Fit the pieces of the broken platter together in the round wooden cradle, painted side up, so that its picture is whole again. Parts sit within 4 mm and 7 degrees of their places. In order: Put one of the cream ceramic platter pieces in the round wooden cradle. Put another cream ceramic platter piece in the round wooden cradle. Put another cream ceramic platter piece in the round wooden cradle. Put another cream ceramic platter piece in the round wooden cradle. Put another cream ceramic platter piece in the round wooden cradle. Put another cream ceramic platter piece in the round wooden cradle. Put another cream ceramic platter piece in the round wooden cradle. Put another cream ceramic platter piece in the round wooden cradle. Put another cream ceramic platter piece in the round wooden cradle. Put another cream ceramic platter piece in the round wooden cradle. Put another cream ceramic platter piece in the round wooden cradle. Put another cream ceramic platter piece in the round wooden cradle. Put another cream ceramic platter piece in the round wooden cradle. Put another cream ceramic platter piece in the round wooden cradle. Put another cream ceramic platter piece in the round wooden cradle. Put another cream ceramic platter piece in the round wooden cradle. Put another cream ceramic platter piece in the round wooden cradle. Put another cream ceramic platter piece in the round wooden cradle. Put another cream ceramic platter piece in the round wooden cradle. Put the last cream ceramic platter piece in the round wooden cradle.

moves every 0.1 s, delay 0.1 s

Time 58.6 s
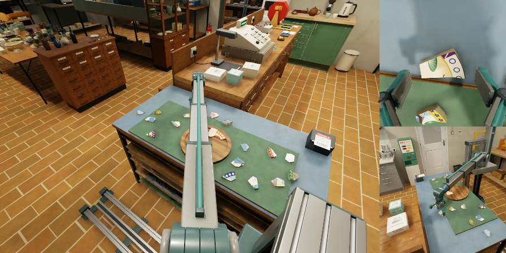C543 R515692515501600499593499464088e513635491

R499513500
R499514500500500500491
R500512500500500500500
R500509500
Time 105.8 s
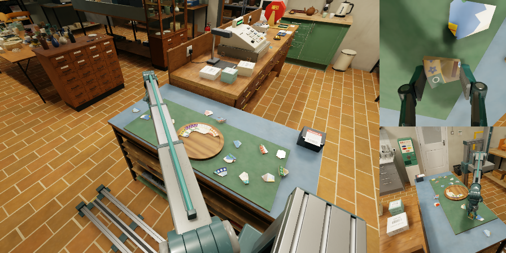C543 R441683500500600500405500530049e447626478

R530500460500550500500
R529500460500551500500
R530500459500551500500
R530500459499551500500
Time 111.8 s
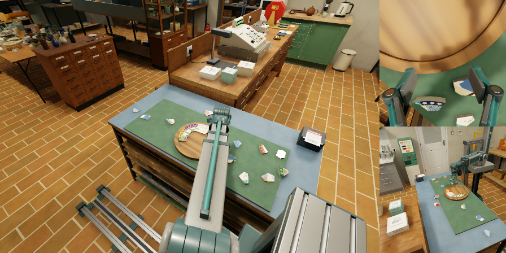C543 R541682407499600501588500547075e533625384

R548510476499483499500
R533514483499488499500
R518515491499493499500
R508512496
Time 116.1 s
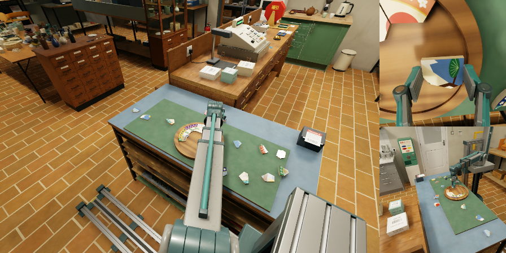C543 R532683422501600500570499429058e528626397

R470500527500552501500
R469500527500551501500
R470499528500551500500
R470500527500550500500
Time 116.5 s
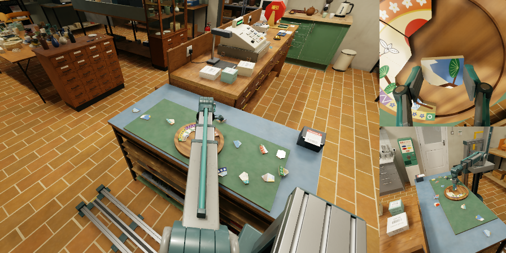C543 R522683431500600499517499402058e520626407

R474501525500545500500
R478503520501538500500
R485504514501526500500
R491504508501516500500
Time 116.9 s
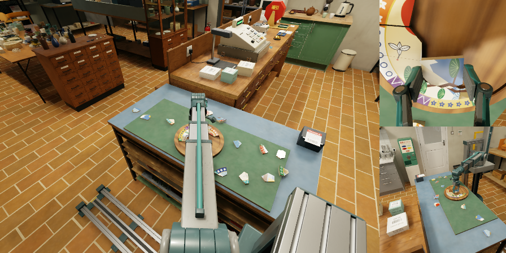C543 R513684440500600499464499407058e512627415

R496503504
hold
hold
hold
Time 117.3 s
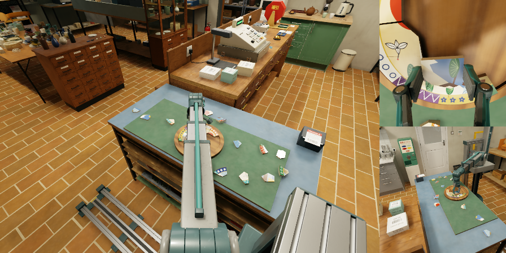C543 R511685442500600500452500412058e510628417

hold
R500501500
R500503500
R500505500
R500506500
R500506500
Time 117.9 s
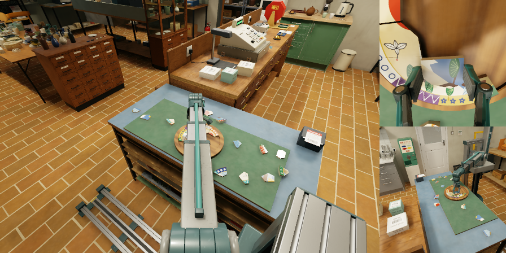C543 R511685442500600500452500412058e510628417

R500506500
R499505501
R498504502
hold
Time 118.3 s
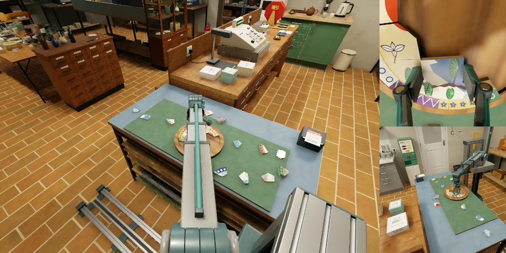C543 R511688442500600500452500412058e510630417

R499502502500500500514
R500501501500500500507
hold
hold
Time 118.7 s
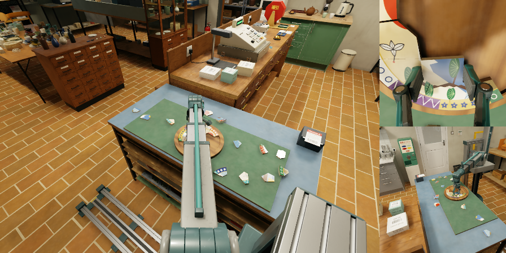C543 R510688443500600500452500412059e510631418

hold
hold
R500496500
R500491500
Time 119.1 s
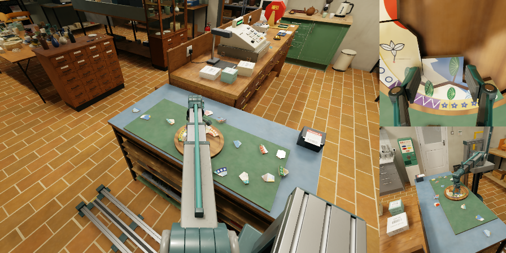C543 R510688443500600500452500412065e510631418

R499484501
R496480503500501500505
R488483511500504500500
R477490520499507500500
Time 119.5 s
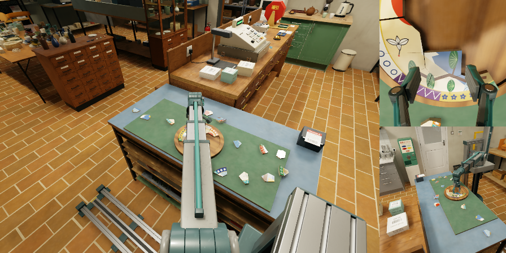C543 R509683443500600500451500413067e509627418

R463496534500511500500
R451499544500514500497
R443500551500517500500
R439500553500518501500
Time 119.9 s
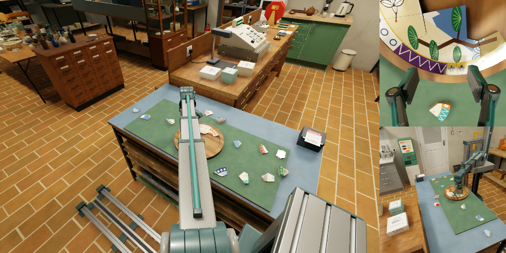C543 R497681455501600500440500420070e500625428

R441502552500518501500
R445504548501516501500
R457509538501513500500
R470513526501509500500
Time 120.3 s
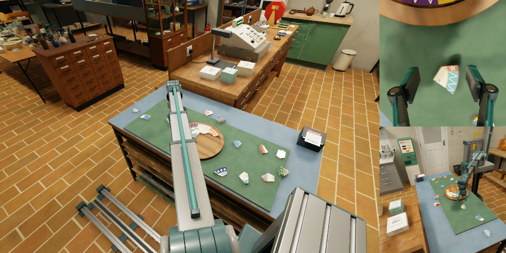C543 R477682472500600500425500434067e483625446

R484514514
R493511506
hold
hold
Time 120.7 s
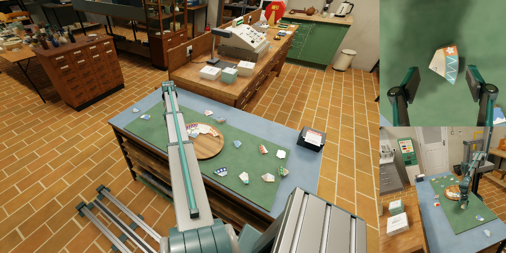C543 R471687477500600500421500438067e476629452

hold
R500505500
R500509501500499500500
R500513501
R500514500500499500491
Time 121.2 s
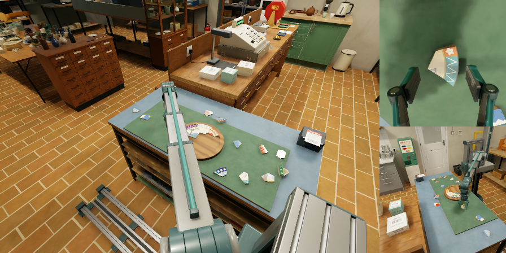C543 R471688477500600500422500438067e476631452

R500513500
R500510500
hold
R500502500
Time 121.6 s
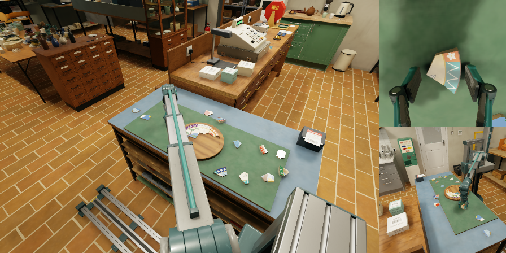C543 R471692477500600500422500437060e476634453

hold
R500500500500500500486
hold
hold
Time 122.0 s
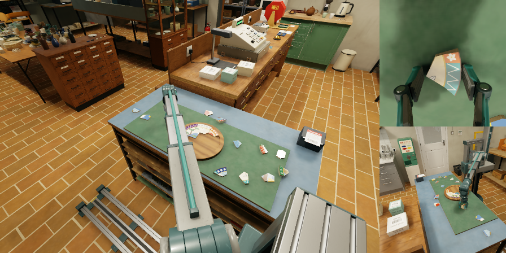C543 R471693477500600500422500437053e476635453

hold
hold
R500500500500500500493
R500500500500500500504
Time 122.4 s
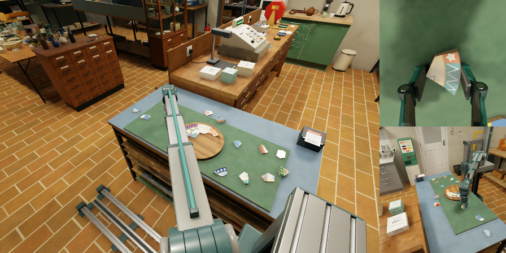C543 R471693477500600500422500437050e476635453

hold
hold
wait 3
R500497500
R500492500
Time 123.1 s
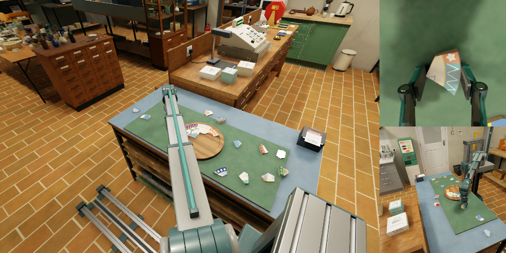C543 R471693477500600500422500437050e476635453

R501481499500499500500
R503474498500497500500
R510474493500490500500
R518481487500482500500
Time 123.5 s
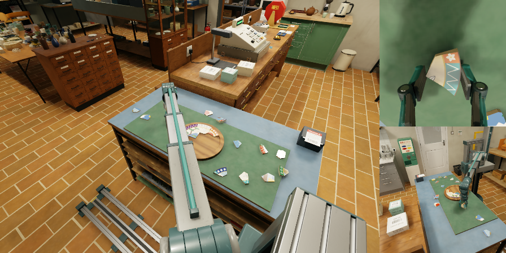C543 R472688477500600500423500436050e476630452

R530489479500472500500
R539495473500463500500
R546498469500456500500
R548500467500453500500
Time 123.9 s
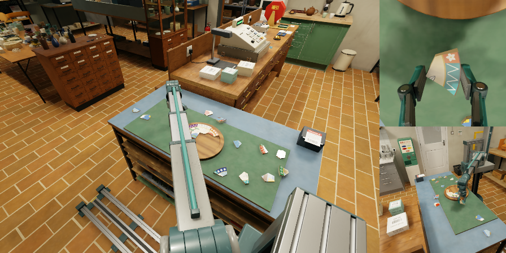C543 R480683471500600501444500417050e484626446

R550500467500452499500
R550500467500452499500
R550500466499451499500
R550500466499451500500
